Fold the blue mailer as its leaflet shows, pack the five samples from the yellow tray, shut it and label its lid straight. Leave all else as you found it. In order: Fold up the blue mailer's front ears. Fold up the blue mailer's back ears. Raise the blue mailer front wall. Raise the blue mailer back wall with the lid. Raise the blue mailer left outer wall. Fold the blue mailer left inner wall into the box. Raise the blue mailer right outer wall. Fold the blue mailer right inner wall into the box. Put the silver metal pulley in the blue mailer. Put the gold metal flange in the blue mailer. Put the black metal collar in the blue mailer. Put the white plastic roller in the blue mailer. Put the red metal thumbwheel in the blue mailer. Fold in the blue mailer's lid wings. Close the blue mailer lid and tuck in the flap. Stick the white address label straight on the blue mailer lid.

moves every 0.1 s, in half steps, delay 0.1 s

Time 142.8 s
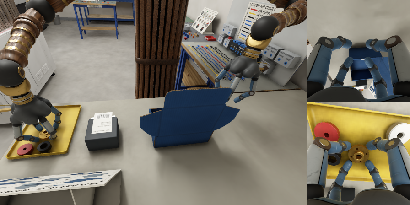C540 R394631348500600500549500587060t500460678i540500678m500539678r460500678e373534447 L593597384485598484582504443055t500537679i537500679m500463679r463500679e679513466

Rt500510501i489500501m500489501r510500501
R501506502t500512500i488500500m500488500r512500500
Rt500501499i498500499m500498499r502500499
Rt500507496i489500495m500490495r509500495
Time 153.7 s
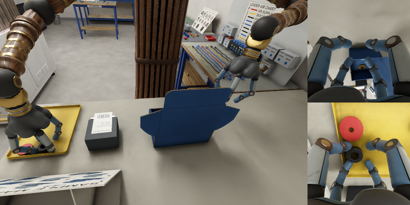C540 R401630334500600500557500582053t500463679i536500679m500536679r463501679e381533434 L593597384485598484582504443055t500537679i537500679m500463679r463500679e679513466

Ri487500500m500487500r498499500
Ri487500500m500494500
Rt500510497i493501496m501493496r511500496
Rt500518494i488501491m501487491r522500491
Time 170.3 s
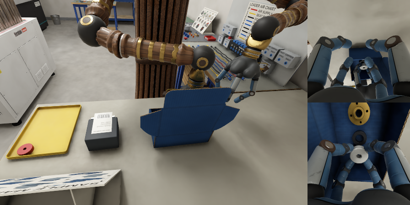C540 R545620363500600496556504583041t500469679i532500678m501530678r471500678e446540400 L593597384484598484582504443055t500537679i537500679m500463679r463500679e679513466

R496532500t500504498i493499497m500495498r505500498
Rt500499500i501500500m500501500r499500500
R496498501t500499500i501500500r499500500
Rt500499500i501500500m500502500r498500500
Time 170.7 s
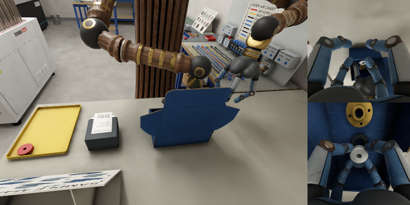C540 R545626363501600495556504583045t500467679i534500679m501531678r469500678e447543401 L593597384484598484582504443055t500537679i537500679m500463679r463500679e679513466

Rt500498500i502500500m500502500r498500500
Rt500496500i504500500m500505500r496500500
Rt500496499m500505500
Rt500498499i502500499m500505500
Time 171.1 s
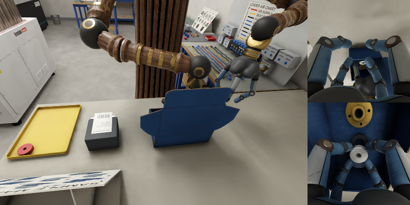C540 R545626363501600495556504583050t500464679i536500679m500533678r467500678e447543401 L593597384484598484582504443055t500537679i537500679m500463679r463500679e679513466

hold
Ri499500500
hold
Rm500501501
hold
hold
Rm500500501
hold
R496500501
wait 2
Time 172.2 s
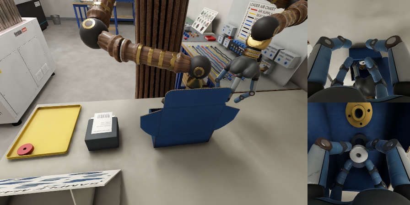C540 R545626363501600495556504583054t500463678i537500679m500537678r465500678e447543401 L593597384484598484582504443055t500537679i537500679m500463679r463500679e679513466

R496502501
Rm501499500
R496498501
R494486502
R493466503
R491436504t500500501i501500500m499501500r499500500
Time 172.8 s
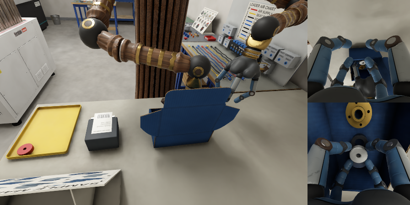C540 R545625363501600495556504583054t500463678i537500679m501536678r465500678e446543401 L593597384484598484582504443055t500537679i537500679m500463679r463500679e679513466

R483414506r498500500
R465414505m499502500
R446428503e453470494
R422452502e436478505
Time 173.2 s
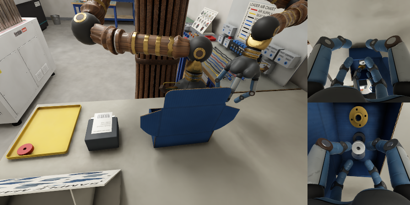C540 R541609363501600494556504583055t500462679i538500679m500537678r463500678e440538399 L593597384484597484582504443055t500537679i537500679m500463679r463500679e679513466

R403470503e422488519
R392482502503500501500e414494528
R387484502e414494533
R387486502503502501500e415492536
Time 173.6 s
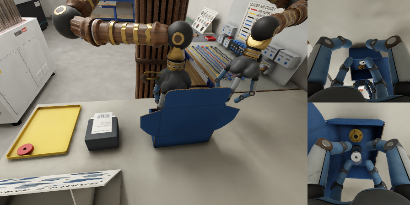C540 R522601363501600494556504583055t500463679i538500679m500538679r463500678e422535403 L593597384484597484582504443055t500537679i537500679m500463679r463500679e679513466

R389486501
R387486500503500501500
R387486500
R389488499503500501500
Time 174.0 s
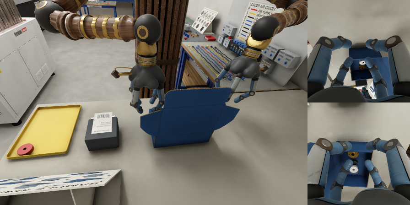C540 R497598363501600495556503582056t500463679i538500679m500538679r463500678e403533413 L593597384484597484582504443055t500537679i537500679m500463679r463500679e680513466

R390490499
R391492494503502501500
R394496491t500497500i503500500m500503501r497500501e447478541
R394502487503500501500t500492500i508500500m500508501r491500501
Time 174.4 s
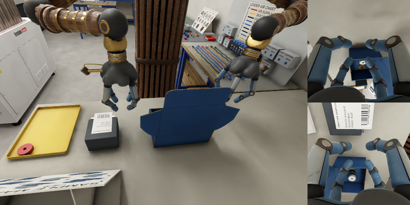C540 R473596362501600496557502582056t500463679i538500679m500538679r463500678e387531425 L593597384484597484582504443055t500537679i537500679m500463679r463500679e680513466

R395506482t500491500i509500500m500509500r491500500
R397510477
R398514474501502502500
R397518471
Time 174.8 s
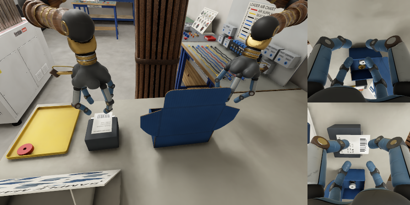C540 R450598358501600498557501582072t500454679i546500679m500545679r455500679e377527435 L593597384484598484582504443055t500537679i537500679m500463679r463500679e679513466

R399522465501500502500
R401522465e489486506
R401522465e491486504
R400524463e496492501
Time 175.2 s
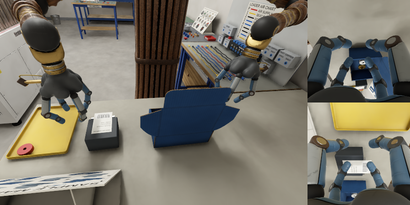C540 R428603350501600499557500582074t500453679i547500679m500547679r454500679e373525439 L593597384485598484582504443055t500537679i537500679m500463679r463500679e679513466

R402524462500502500500e502496495
R401524465e504494488
R403524464 L501500502
R406522465499500503500
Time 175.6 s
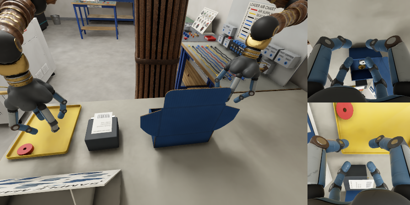C540 R405609341501600500557499582074t500453679i547500679m500547679r454500679e372523439 L593597384485598484582504443055t500537679i537500679m500463679r463500679e679513466

R415520468
R436514477
R460508485
R483502494
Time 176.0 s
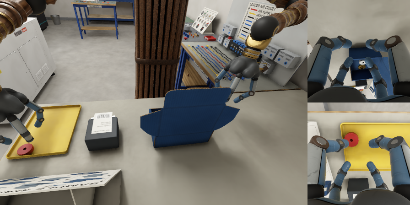C540 R387614334501600501557499582074t500453679i547500679m500547679r454500679e374523436 L593597383485598484582504443055t500537679i537500679m500463679r463500679e679513466

hold
hold
hold
hold
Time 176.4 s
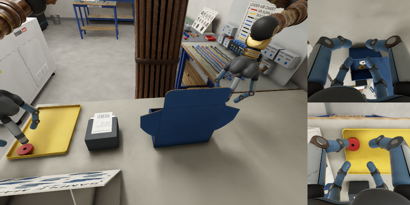C540 R384614333500600500557500582074t500453679i547500679m500547679r454500679e374523435 L593597384485598484582504443055t500537679i537500679m500463679r463500679e679513466

R505496502
hold
hold
hold
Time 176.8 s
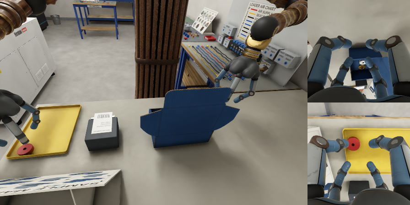C540 R385614333500600500557500582074t500453679i547500679m500547679r454500679e374523435 L593597384485598484582504443055t500537679i537500679m500463679r463500679e679513466

R503516501t500501500i499500500m500499500
R500536500
R500554500e521520483
R500560500e523520483
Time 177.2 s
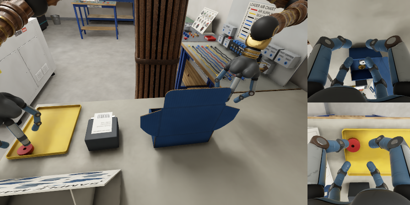C540 R385618333500600500558500582073t500454679i546500679m500546679r454500679e376525435 L593597384485598484582504443055t500537679i537500679m500463679r463500679e679513466

R501554502
R500542504
R501520504
R501502502
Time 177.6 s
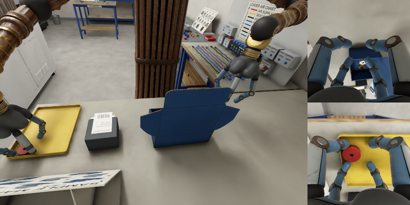C540 R384630332500600500557499582072t500454679i546500679m500546679r454500679e380529433 L593597383485598484582504443055t500537679i537500679m500463679r463500679e679513466

Rt500506500i495500500m500495500r505500500
Rt500511500i489500500m500490500r510500500
Rt500512500i488500500m500489500r511500500
R501502504t500499500i488500500m500488500r498500500
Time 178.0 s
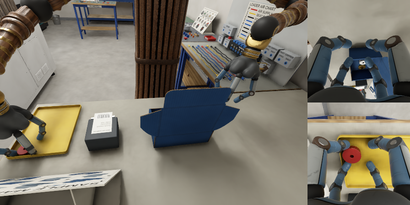C540 R384631332500600500557500582065t500458679i542500679m500542679r456500679e380529433 L593597384485598484582504443055t500537679i537500679m500463679r463500679e679513466

Ri488500500m500488500
Ri488500500m500488500
Ri488500500m500488500
Ri488500500m500488500
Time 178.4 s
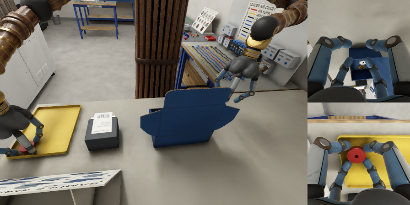C540 R384631332500600500558500582051t500458679i528500679m500529679r456500679e380530433 L593597384485598484582504443055t500537679i537500679m500463679r463500679e679513466

Rt500501500m500491500r501500500
Rt500507498i494500496m500494496r510500498
Rt500514495i489500491m500489491r519500494
Rt500519492i484500487m500484487r525500490
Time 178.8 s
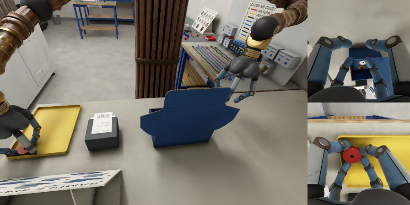C540 R384631332500600500557500582041t500458679i518500679m500519679r455500679e380529433 L593597384485598484582504443055t500537679i537500679m500463679r463500679e679513466

Rt500517493i485499489m499484489
Ri486498491m499485491r522498491
Rt500515494i487498492m498485492r522497491
hold
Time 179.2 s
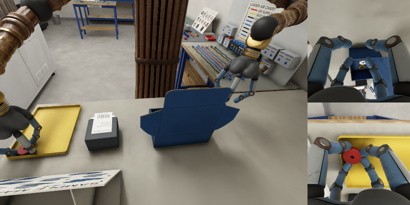C540 R384631332500600499558501582038t500461678i517501675m501518676r458502678e380530433 L593597384485598484582504443055t500537679i537500679m500463679r463500679e679513466

hold
R502492506
R502482506
R500470506
R500464506t500516493i487498493m497486492r522496491
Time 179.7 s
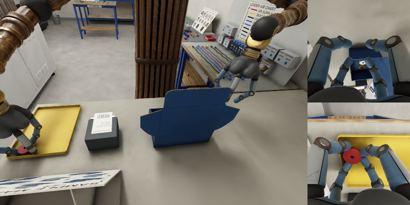C540 R385630333500600500557500582038t500461678i517501675m501518676r458502678e379529434 L593597383485598484582504443055t500537679i537500679m500463679r463500679e679513466

R500460504
R501462502
R503476501
Ri488498493r523495490
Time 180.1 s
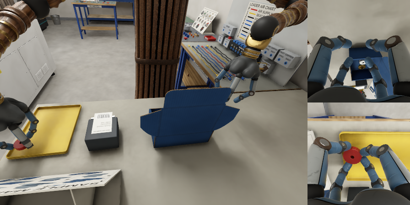C540 R384622333500600500558500582038t500461678i517501676m501518676r458501678e376526435 L593597384485598484582504443055t500537679i537500679m500463679r463500679e679513466

hold
hold
R501468504
R508440505i488498494m497487493e487470499
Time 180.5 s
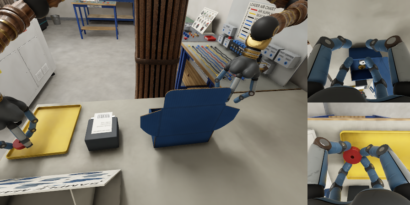C540 R384621333500600500557500582038t500461678i517501676m501518676r458501678e376526435 L593597383485598484582504443055t500537679i537500679m500463679r463500679e679513466

R536436510
R568450517
R591460519
R601466519e505496490
